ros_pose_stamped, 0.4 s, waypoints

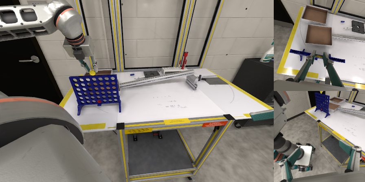R 435 -83 1157, -13 74 -66, 97 24 8, 144. L 390 594 1188, 36 36 -86, 71 -71 1, 30. Camera 113 56 1410, 65 53 -55, 63 -78 0
right_pose: {position: {x: 0.4352, y: -0.0826, z: 1.1573}, orientation: {x: -0.550, y: -0.728, z: -0.280, w: 0.299}}
right_gripper: {position: 0.1439}
left_pose: {position: {x: 0.3899, y: 0.5940, z: 1.1877}, orientation: {x: -0.891, y: -0.370, z: -0.243, w: 0.098}}
left_gripper: {position: 0.0301}

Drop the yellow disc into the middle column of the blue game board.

right_pose: {position: {x: 0.4352, y: -0.0827, z: 1.1573}, orientation: {x: -0.550, y: -0.728, z: -0.280, w: 0.299}}
left_pose: {position: {x: 0.3914, y: 0.5953, z: 1.1801}, orientation: {x: -0.891, y: -0.370, z: -0.244, w: 0.098}}
left_gripper: {position: 0.0186}
